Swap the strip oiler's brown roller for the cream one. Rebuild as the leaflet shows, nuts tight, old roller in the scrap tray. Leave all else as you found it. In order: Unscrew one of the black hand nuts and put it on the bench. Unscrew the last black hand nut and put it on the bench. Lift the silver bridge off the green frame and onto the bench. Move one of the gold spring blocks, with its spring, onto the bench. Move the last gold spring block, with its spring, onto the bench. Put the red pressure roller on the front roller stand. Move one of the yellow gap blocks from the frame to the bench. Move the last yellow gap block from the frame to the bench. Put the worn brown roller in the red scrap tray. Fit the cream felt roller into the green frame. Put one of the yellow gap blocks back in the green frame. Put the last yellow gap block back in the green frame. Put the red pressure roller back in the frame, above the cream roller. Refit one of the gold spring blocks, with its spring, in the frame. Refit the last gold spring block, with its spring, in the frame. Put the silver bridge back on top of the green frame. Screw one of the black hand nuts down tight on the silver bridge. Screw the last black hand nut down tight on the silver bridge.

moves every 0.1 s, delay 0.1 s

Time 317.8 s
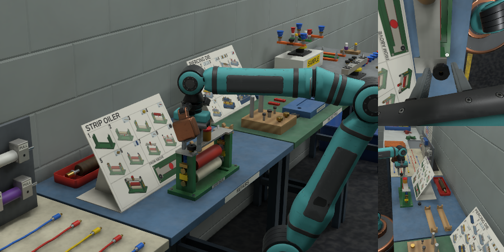C520 R503686704500600500599500487040

R501499500500434500500
R501499500500435500500
R500499500500435499500
R500500500500438499500
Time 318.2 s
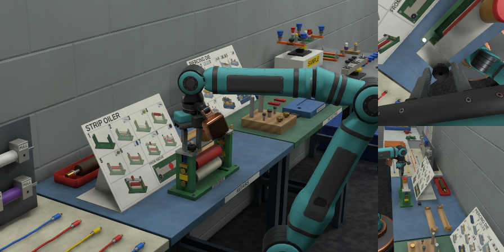C520 R503686704499600500576501565040

R500500500501457500500
R501499499
hold
R501499500500500500460
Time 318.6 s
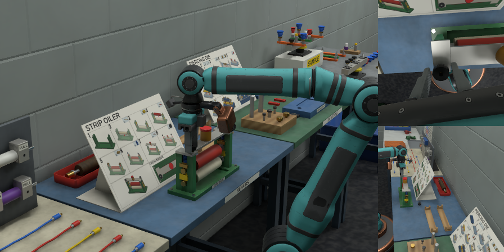C520 R503686704500600500538500593040

hold
hold
hold
hold
